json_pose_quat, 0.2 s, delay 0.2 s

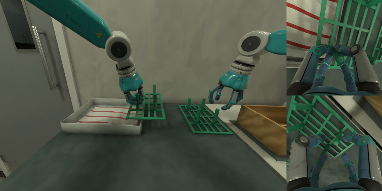R 608 -258 108, 20 14 -97, -98 8 -19, 51, tips 0 -32 124, 32 0 123, 0 32 123, -31 0 123. L 579 76 113, 37 -16 -91, 80 -45 41, 10, tips 0 13 123, 10 0 123, 0 -10 122, -11 0 123. Base. Head 6 20. Camera 169 9 287, 93 9 -34, 10 -100 0
{"right": {"position": [0.608, -0.258, 0.108], "rotation": [0.120, -0.678, 0.725, -0.018], "gripper": 0.051, "thumb": [0.000, -0.032, 0.124], "index": [0.032, 0.000, 0.123], "middle": [0.000, 0.032, 0.123], "ring": [-0.031, 0.000, 0.123]}, "left": {"position": [0.579, 0.076, 0.113], "rotation": [0.169, 0.843, 0.497, 0.122], "gripper": 0.010, "thumb": [0.000, 0.013, 0.123], "index": [0.010, 0.000, 0.123], "middle": [0.000, -0.010, 0.122], "ring": [-0.011, 0.000, 0.123]}, "base": [0.000, 0.000, 0.000], "head": [0.100, 0.351]}

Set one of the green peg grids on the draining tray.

{"right": {"middle": [0.000, 0.032, 0.124]}, "left": {"position": [0.574, 0.127, 0.113], "rotation": [0.171, 0.844, 0.492, 0.124], "gripper": 0.000, "thumb": [-0.001, -0.003, 0.113], "index": [-0.013, -0.003, 0.108], "middle": [-0.005, 0.006, 0.113], "ring": [0.008, -0.003, 0.111]}}
